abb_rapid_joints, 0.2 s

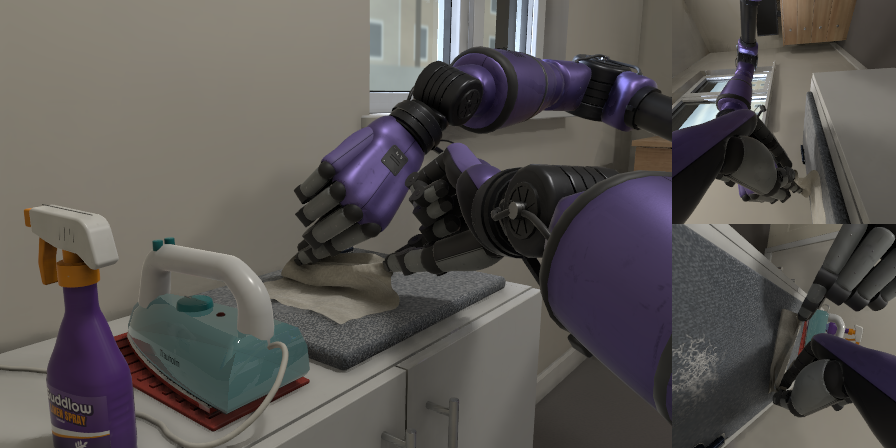R joints -28 120 54 107 86 -43 -46, 933 -478 876, 69 -39 -61, 28 92 -28, 0, tips 26 71 218, 30 92 221, 11 78 110, -18 75 98, -39 73 89. L joints 101 9 -75 92 79 -25 -53, 802 -340 897, 63 -62 -48, 53 79 -31, 0, tips 26 -70 216, 30 -92 217, 11 -79 110, -18 -75 98, -39 -73 89. Torso joints 130. Camera 949 470 1112, -6 -98 -20, -100 7 -1
T_ROB_R: MoveAbsJ [-28.4,120.4,54.4,106.9,86.1,-42.8,-46.2], vmax, fine, tool0;
T_ROB_R: g_MoveTo 0.0;
T_ROB_R: Set_thumb [25.9,70.7,217.7];
T_ROB_R: Set_index [30.2,92.5,220.6];
T_ROB_R: Set_middle [10.9,78.5,109.8];
T_ROB_R: Set_ring [-17.9,74.7,97.8];
T_ROB_R: Set_little [-38.7,73.0,89.0];
T_ROB_L: MoveAbsJ [101.4,9.1,-74.8,92.1,79.0,-25.3,-52.9], vmax, fine, tool0;
T_ROB_L: g_MoveTo 0.0;
T_ROB_L: Set_thumb [26.1,-70.0,216.0];
T_ROB_L: Set_index [29.8,-92.1,216.9];
T_ROB_L: Set_middle [11.3,-79.0,109.5];
T_ROB_L: Set_ring [-17.8,-74.9,97.9];
T_ROB_L: Set_little [-38.5,-73.0,89.3];
Set_torso [130.4];

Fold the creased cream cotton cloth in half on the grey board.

T_ROB_R: MoveAbsJ [-28.5,122.0,54.4,105.5,87.7,-43.9,-47.2], vmax, fine, tool0;
T_ROB_R: g_MoveTo 0.1;
T_ROB_R: Set_thumb [29.4,100.0,206.4];
T_ROB_R: Set_index [34.3,60.7,207.6];
T_ROB_R: Set_middle [10.9,78.5,109.7];
T_ROB_R: Set_ring [-18.4,74.6,97.6];
T_ROB_R: Set_little [-37.2,72.2,89.8];
T_ROB_L: MoveAbsJ [101.1,9.6,-74.7,91.9,81.3,-24.5,-54.1], vmax, fine, tool0;
T_ROB_L: Set_thumb [29.3,-91.9,207.7];
T_ROB_L: Set_index [32.8,-73.2,209.1];
T_ROB_L: Set_middle [10.9,-78.4,110.0];
T_ROB_L: Set_ring [-17.9,-75.4,97.4];
T_ROB_L: Set_little [-37.5,-72.7,89.6];
Set_torso [129.3];
